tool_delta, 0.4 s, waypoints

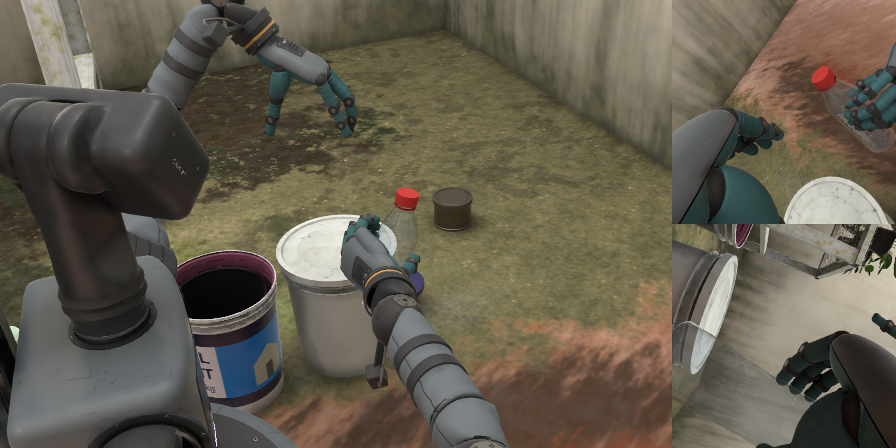R 28 589 885, 48 25 84, -83 -16 53, 53, tips 14 12 125, 21 80 125, 4 80 125, -13 80 121, -28 76 109. L -79 437 1003, 0 100 0, -98 0 19, 96, tips 15 12 123, 21 -106 124, 4 -106 125, -13 -107 122, -28 -104 102. Camera 927, -5 52 86, 100 9 0

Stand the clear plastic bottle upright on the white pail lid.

R489545508487489485485t501510499i500497500m500497500r500499500l500500500 L493494500499500506500
